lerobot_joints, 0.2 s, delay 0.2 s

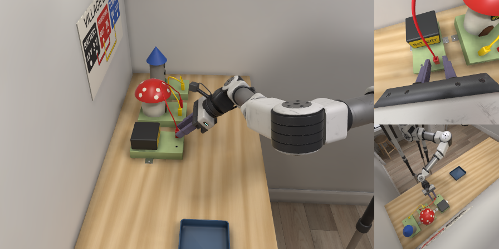R joints -40 96 111 116 -37 -69 -101, 812 -93 59, 72 7 -70, 11 -99 1, 30. Torso joints 643. Base. Camera 654 736 763, 13 -77 -63, -99 -16 0
{"j1.pos": -40.1, "j2.pos": 96.2, "j3.pos": 111.1, "j4.pos": 116.3, "j5.pos": -36.7, "j6.pos": -69.2, "j7.pos": -101.3, "grip.pos": 27, "t1.pos": 643.2, "forward.pos": 0.0, "left.pos": 0.0, "turn_left.pos": 0.0}

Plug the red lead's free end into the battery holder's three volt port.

{"j1.pos": -42.5, "j2.pos": 101.2, "j3.pos": 106.6, "j4.pos": 124.4, "j5.pos": -41.6, "j6.pos": -73.5, "j7.pos": -102.9, "grip.pos": 27, "t1.pos": 644.3, "forward.pos": 0.0, "left.pos": 0.0, "turn_left.pos": 0.0}
